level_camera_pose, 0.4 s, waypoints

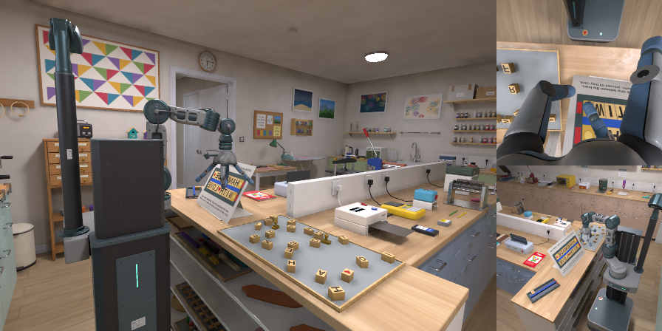R -102 230 1101, -1 100 1, 9 0 100, 26, tips 0 -23 158, 124 0 138, 0 23 158, -124 0 138. Base. Camera 417, 0 13 99, 100 -3 0
R475557525499600501509500600026t500500500i500500500m500500500r500500500 B500500500

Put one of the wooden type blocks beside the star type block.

R505567512500600500491500600026i501500499r501500501
